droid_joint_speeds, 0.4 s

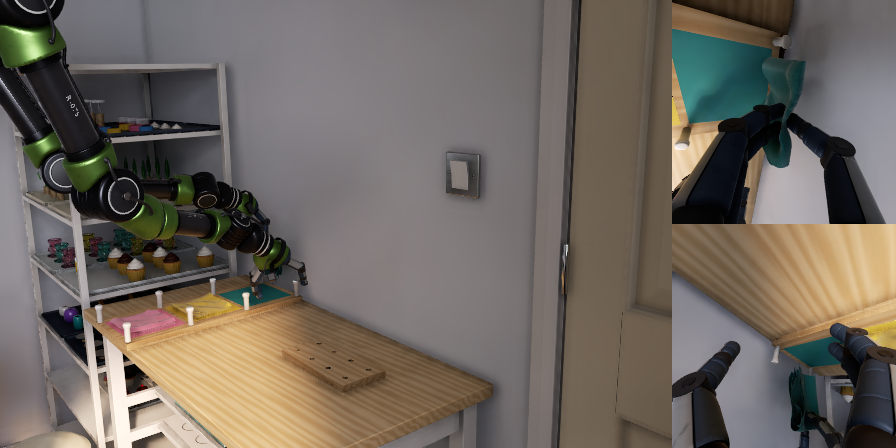R joints -17 16 58 -48 -26 -86, 669 -47 876, 41 34 -85, -83 53 -18, 99, tips 0 -59 146, 12 58 147, -12 58 147. L joints -9 19 64 -39 -19 -134, 736 152 946, 47 0 -88, 88 11 47, 0, tips 0 9 147, 12 -6 148, -12 -7 148. Torso joints 793. Base. Camera -183 -1423 1383, 59 78 -21, 80 -60 -3

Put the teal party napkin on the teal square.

[0.00, 0.00, 0.00, 0.00, 0.00, 0.00, 0.21, 0.000, 0.000, 0.000, 0.000, 0.000, 0.000, 0.000, 0.000, 0.000, 0.01, 0.07, -0.16, -0.15, 0.07, 0.16, 1.00, 0.000, 0.000, 0.000, 0.000, 0.000, 0.000, 0.000, 0.000, 0.000, 0.000, 0.000, 0.000, 0.000]
